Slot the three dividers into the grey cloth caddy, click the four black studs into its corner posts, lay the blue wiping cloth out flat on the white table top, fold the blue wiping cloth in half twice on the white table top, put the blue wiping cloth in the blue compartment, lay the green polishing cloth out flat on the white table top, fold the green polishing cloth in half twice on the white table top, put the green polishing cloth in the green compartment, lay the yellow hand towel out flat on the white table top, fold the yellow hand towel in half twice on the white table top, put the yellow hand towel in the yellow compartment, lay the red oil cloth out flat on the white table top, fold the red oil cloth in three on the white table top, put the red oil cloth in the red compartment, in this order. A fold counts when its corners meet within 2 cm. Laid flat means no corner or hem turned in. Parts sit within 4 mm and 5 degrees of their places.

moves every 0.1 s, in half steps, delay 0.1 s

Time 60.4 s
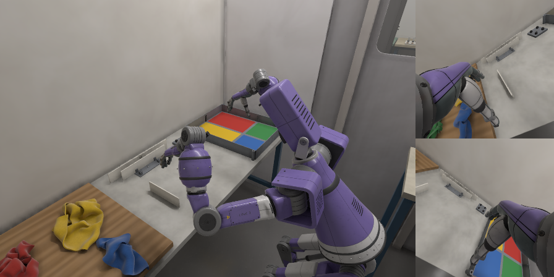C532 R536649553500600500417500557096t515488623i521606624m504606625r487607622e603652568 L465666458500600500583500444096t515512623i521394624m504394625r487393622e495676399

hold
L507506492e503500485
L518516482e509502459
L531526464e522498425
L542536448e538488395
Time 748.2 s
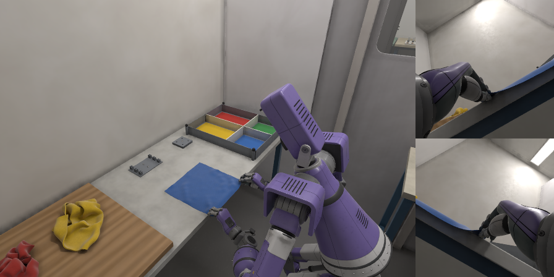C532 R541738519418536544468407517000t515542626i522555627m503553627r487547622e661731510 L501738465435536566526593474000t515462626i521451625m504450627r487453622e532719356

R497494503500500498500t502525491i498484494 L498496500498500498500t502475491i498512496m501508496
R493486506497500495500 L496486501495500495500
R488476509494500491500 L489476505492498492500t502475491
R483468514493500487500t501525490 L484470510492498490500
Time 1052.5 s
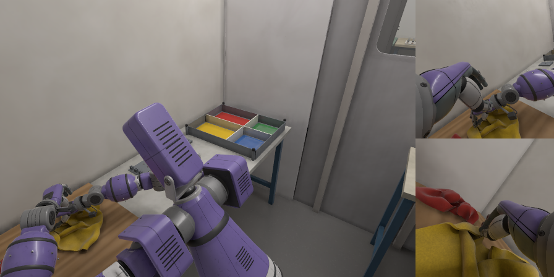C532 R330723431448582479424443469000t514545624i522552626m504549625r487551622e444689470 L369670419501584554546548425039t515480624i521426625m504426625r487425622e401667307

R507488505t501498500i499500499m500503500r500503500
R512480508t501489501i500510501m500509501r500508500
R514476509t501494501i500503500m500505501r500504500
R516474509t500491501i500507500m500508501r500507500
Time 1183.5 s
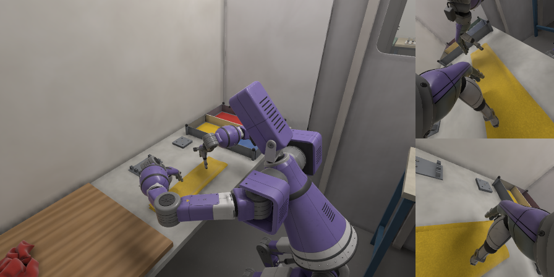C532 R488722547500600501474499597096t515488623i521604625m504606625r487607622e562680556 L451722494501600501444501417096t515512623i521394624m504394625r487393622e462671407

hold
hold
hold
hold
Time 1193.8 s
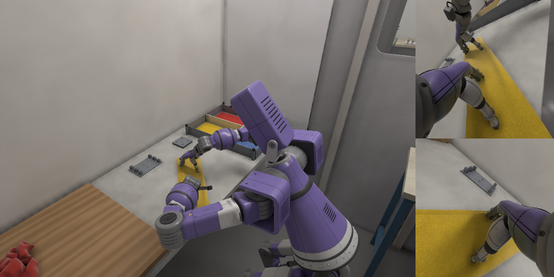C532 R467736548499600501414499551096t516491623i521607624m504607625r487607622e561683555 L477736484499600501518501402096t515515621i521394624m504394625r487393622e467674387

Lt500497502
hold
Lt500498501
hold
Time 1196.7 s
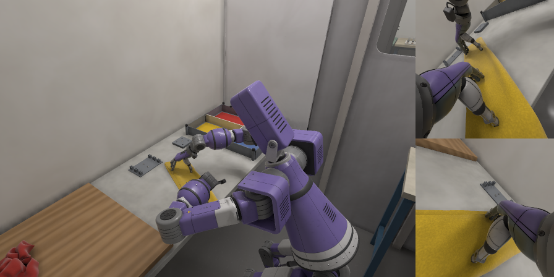C532 R455736543499600500402499520096t515491623i521606624m504606626r487607622e555683550 L486736487499600501550502413096t515512623i521394624m504394625r487393622e465680397

R477500491500480500500i501500500 L515502513500480500500m500501501
R477500489500480500500i500499501 L513502513500480500500t501497501
R477502489500480500500 L513502513498480500500m501501501
R477502489500480500500 L512502516498482500500t501497500
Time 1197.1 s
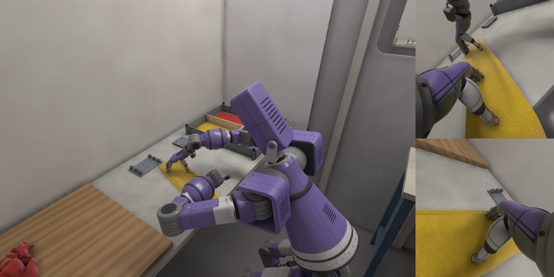C532 R450736541499600500400499504096t515491623i521607624m504607625r487607622e550684547 L490736490499600501563502422096t515510623i521394624m504394625r487393622e464682405

R477502489500480500500 L510502518500482500500t501498500
R479502488500482500500 L508502517500480500500
R479502486500482500500 L506502519500480500500t501499501
R477502487500482500500m500500499 L504502520500482500500t501498501
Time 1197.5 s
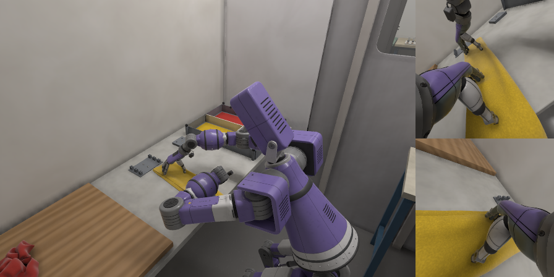C532 R445736538499600500401499490096t515491623i521604625m504607626r487607622e545684542 L492736494499600501574502432096t516509623i522394624m504394626r487393622e465685415

R479502488500482500500i500502499 L504502518500484500500e506502538
R482502492500486500500 L503502516500486500500t501499500
R487502495500490500500i500503499 L505502511500490500500
Lm500499500
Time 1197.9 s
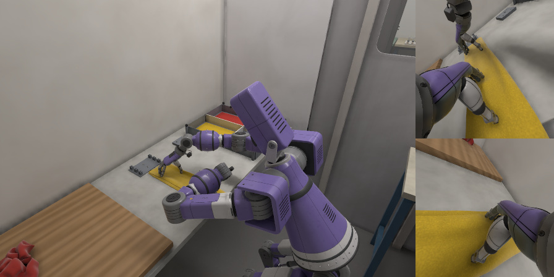C532 R441736536499600499402499478096t515491623i521603625m504606625r487607622e538684535 L493736497499600501581502441096t516508623i522394624m504394626r487393622e466686423

Ri500504498
Rm499500501
hold
Ri500502499 L498502500
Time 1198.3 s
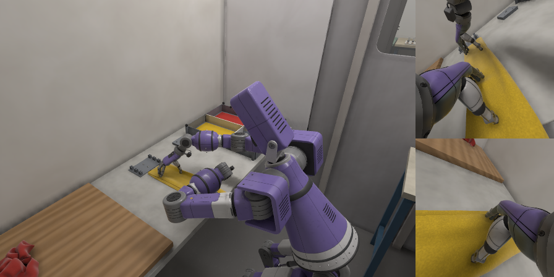C532 R441736536499600500403498477096t515491623i521604625m504606625r487607622e537683534 L493736497498600501582502442096t516508623i522394624m504393626r487393622e466686424

R500502500 Lm499500499
Ri501504499 Lt500499500
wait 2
Rt501501500
Ri500501500 Lm500501501
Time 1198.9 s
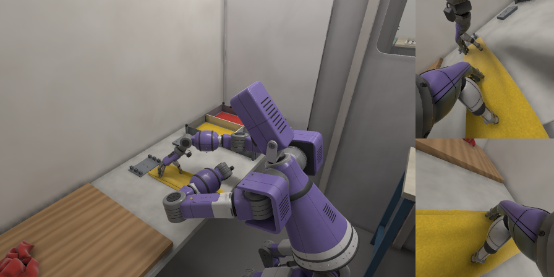C532 R441736536499600500403498477096t516492623i521606624m504607625r487607622e537683534 L493736497499600501582502442096t516509623i521394624m504393625r487393622e466686424

Ri499500500m501500500
hold
Ri500499500
hold
R500500500 L500500500
R500492500 L500492500
R500480498 L500480500
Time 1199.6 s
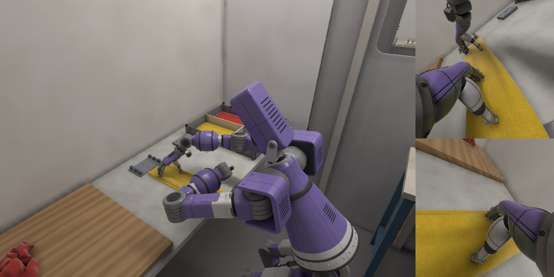C532 R441736536499600500403498477096t516492623i521605624m504607625r487607622e537683534 L493736497499600501582502442096t516509623i521394624m504394625r487393622e466686424

R502468498t499498501 L498468500t499501500
R508460498500500502500t499501502i500497501m500496500r500497500 L496460499t499501501i500503501m500503500r500503500
R528468496502506508500t499499501i500498501m499497500r500498500e545488555 L491468498505504505500t499502501m500502500
R545480492501514512500 L487480499508508510500
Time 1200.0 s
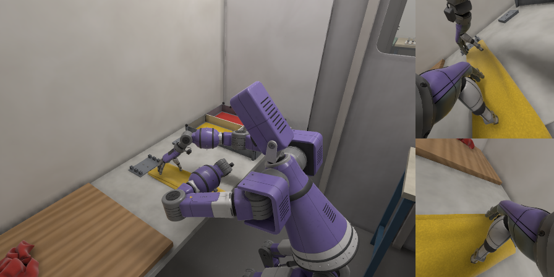C532 R442730536498600500403498477096t516490624i521605624m505606625r487606622e539681537 L493730497499600501582502442096t515509623i521395624m504395625r487394622e465683424

R559486489500516516500t500501500i500497501m500497500r500497500 L483484498511508512500t500498501i500503501m500503500r500503500
R566486485500518520500t500505501i500495501m500499500 L479484497513510513500
R574484481499522523500t500502500i500498500r500498500 L476482495516512517500t500496501i500504501m500503500r500503500
R578484481499522523500t500501500i500499500m500499500r500497500 L474482495518514516500m500501500r500503500
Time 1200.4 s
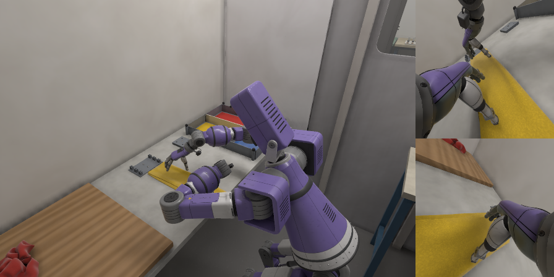C532 R453726534486599503402486489094t515493624i521601626m504602625r487602622e557681552 L488726497490599509577514438095t515508624i521398625m504398625r487398622e464681418

R576484481499520523500t500506501i500498501m500497500r500495500 L474482495518514516500t499500500i499500500r500501500e497490451
R574484481499522523500t500503500i500497500r500497500 L474482495516512517500t500496500i500504500m500505500r500504500
R574482483501524522500t500504500i500496500m500495500r500495500e569530515 L470480496518512516500r500505500
R572482484501522522500t500502499i500498499m500495500r500496500 L470484496518512516500m500505500
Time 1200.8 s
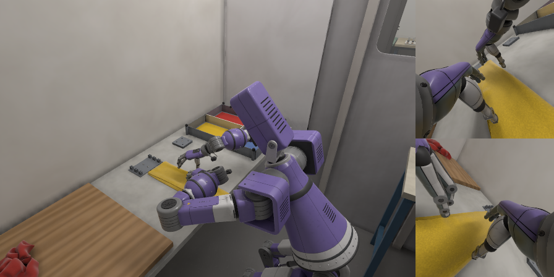C532 R469722530468595507405468505086t515498625i521598626m504600625r487598622e575687560 L482721497479595524567532433090t515506625i521401626m504400625r487401622e464680408

R574484481501522522500t500503500i500497500m500495500r500495500 L470484496516514517500t500497499i500502499m500505500r500505500
R578484481501522524500t500504500i500496500m500495500r500496500 L472484496516514517500t500497500i500503500m500505500r500504500
R572484482501522522500t499505500i500496500m500495500r500496500e549528497 L474486494516512515500t500496500i500503500m500505500r500505500
R556488485500518516500i500497500m500495500 L480490494513508511500t500499500i500501500m500501500r500503500
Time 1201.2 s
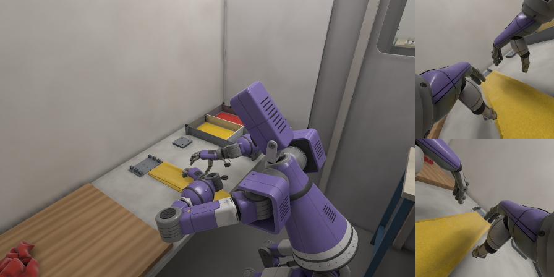C532 R485718526453587514415451520078t515501625i521594626m504594625r488593622e589694561 L476717496470588538555548432078t515500624i521406625m504407625r487407622e465680396

R537494490500512510500t500502500i500500499m500499500 L487494497510506508500t500494500i500503500m500501500
R518498496501506506500t500507500i500497500m500498500 L492498500505504505500t500498500i500502500m500501500
Rt501500500i500498500m500499500 Lt500497500m500502500
Rt500499500m500499500 Lt500501500i500499500m500501500
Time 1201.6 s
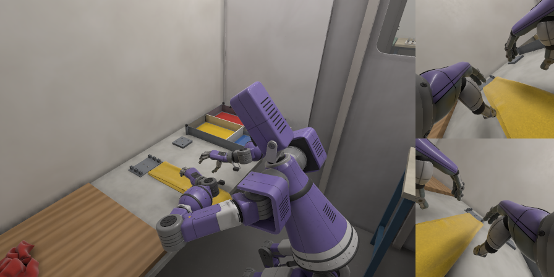C532 R494716524446582519423443528070t515505624i521591625m504590625r488590622e595698560 L472716496467583546548556433071t515496625i521409626m504409625r487410622e467680390

Lt500498500i500501500
Lt500491500i500504500m500502500
Lt500486500i500508500m500504500
Lt500502500i500500499m500499500
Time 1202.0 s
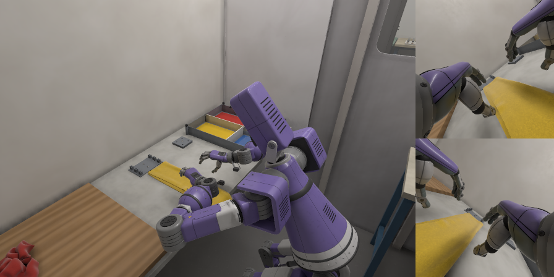C532 R494716524446582519423443528069t515505625i521589625m504589625r488590622e595698560 L472716496467583545548556433064t515491625i521412626m504411625r487410622e467680390

R500502500 Li500497500m500498500
Li500496500
hold
hold
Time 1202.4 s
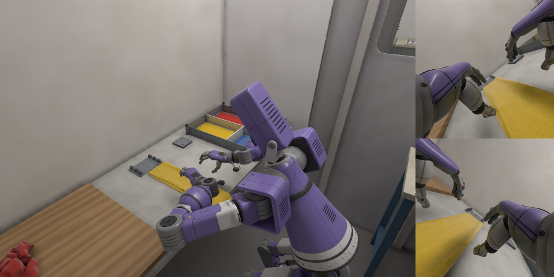C532 R494716524446582519422443528069t515505625i521589625m504589625r488590622e595698560 L472716496467583545548556433069t515495625i521411625m504411625r487410622e467680390

hold
B494501500
B481502500
B466504500
B454506500
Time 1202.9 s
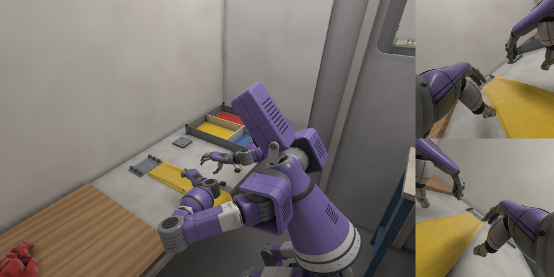C532 R497717521447583519422444528069t515505625i521589625m504589625r488590622e597698558 L475716493467583545548556433069t515495625i521411625m504410625r487410622e469680387

B447507500
L500500498 B444507500
B449506500
B459505500
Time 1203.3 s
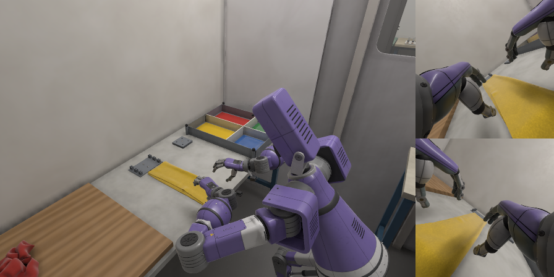C532 R515716505446582519423443528069t515505625i521589625m504589625r488590622e613698542 L493715476467583546548556433069t515495625i521411625m504410625r487410622e485680372

B472503500
B488501500
hold
R495504505
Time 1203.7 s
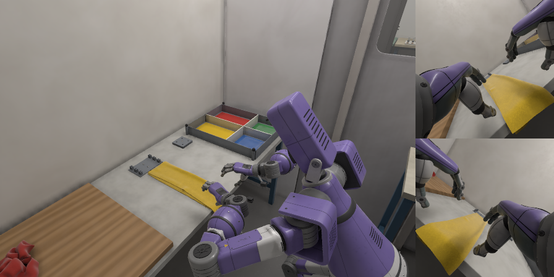C532 R522716497446582519423443528070t515505625i521589625m504589625r488590622e623698533 L501715469466582546548557433069t515495625i521411625m504410625r487410622e495680363

hold
hold
hold
hold
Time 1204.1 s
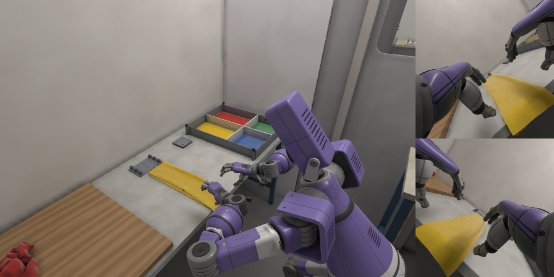C532 R522716498446582519422443528070t515505625i521589625m504589625r488590622e622698534 L500716469467583546548556433069t515495625i521411625m504410625r487410622e494680363

R503506495501500506500t500499500i500501500m500501500 L506508499505500505500t500501500i500499500r500499500
R508512488505500513500t500497500i500502500m500502500r500502500 L513516495512500510500t500503500i500498500m500498500r500498500
R513520483509500523500 L521524493519500512500
R516526480510500528500t500497500i500503500m500503500r500503500 L525528494524500515500t500503500i500497500m500497500r500497500
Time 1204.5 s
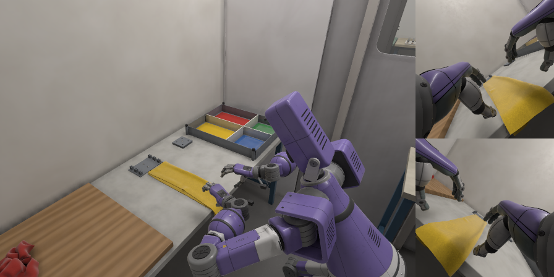C532 R522717497441578521427437526072t515503625i521590626m504591625r488591622e624700533 L502718469463578550545563437072t515497625i521409626m504410625r487409622e495683363

R520528477510500528500 L527530494527500519500
R520530477511500530500t500497500i500503500m500503500r500503500 L528532490527500519500t500503500i500497500m500497500r500497500
R518528478511500530500t500498500r500502500e525538474 L528530490527500519500e519548502
R515528476511500530500t500497500i500503500m500503500r500503500 L526530490527500519500t500503500i500498500m500497500r500497500
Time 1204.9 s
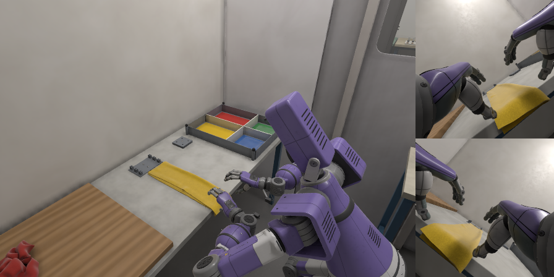C532 R526723492426561527442421521079t515500625i521594626m504594625r487594622e631710527 L507723468454562564536579450079t515500625i521406626m504406625r487406622e499695361

R514530479511500530500i500502500m500502500 L523532493527500519500r500498500
R512534481510500528500m500502500 L520534496525500519500i500498500
R509542484507500523500 L516540498520500516500m500499500
R506550488505500515500 L510548500512500510500e513532522
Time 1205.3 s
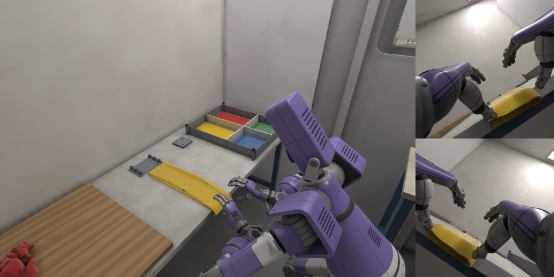C532 R528729488414542531461409514083t515498625i521596626m504596625r487596622e634718521 L512730466446541574524591467083t515502625i521404626m504404625r487404622e503706363

R499558496504500507500 L501556506507500505500
R492558508e487512489 L492556512
R479546517 L484544518
R470530521 L477528524
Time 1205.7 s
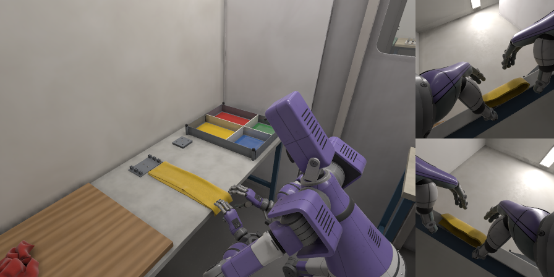C532 R528741488412536532466407512083t515498625i521596626m504596625r487596622e633723517 L512741468445536576521593471084t515502625i521403626m504404625r487404622e506712368

R464514522 L471514527
R466502520 L473502525
R471498517 L478498519
R478500513 L485500514
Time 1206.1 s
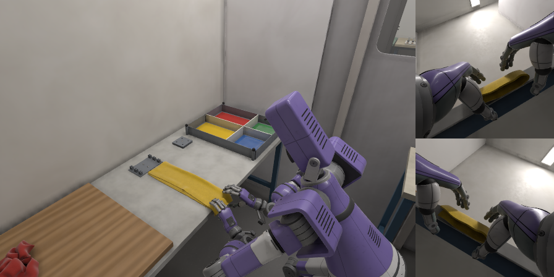C532 R520743492412536531466407512083t515498625i521596626m504596625r487596622e628724516 L506744474445536576521593471084t515502625i521403626m504404625r487404622e506713372

R487500507 L492500508
hold
hold
hold
R498498498t500502500i500499500m500499500r500499500 L496498501t500499500r500501500
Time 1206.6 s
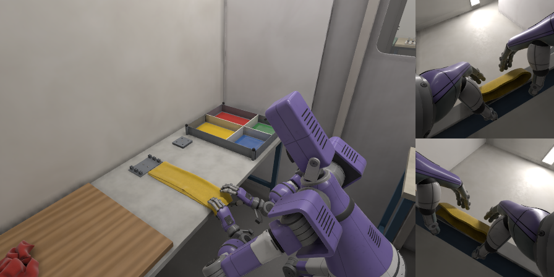C532 R518743494412537532466407512083t515498625i521596626m504596625r487596622e627724516 L504744475445536576521593471084t515502625i521403626m504404625r487404622e506713373

R498496498t500507501i500497501m500498500r500495500 L494496499t500494501i499503501m500502500r500505500
R498492498t500504500i500496500m500495500 L494494499t500496500i500505500m500505500
R500492500t500503500i500493500m500495500r500495500 L496492499t500495500i500507500m500507500r500505500
R504492499t500501499i500492499m500495500r500495500 L502490498t500493499i500508499m500505500r500505500
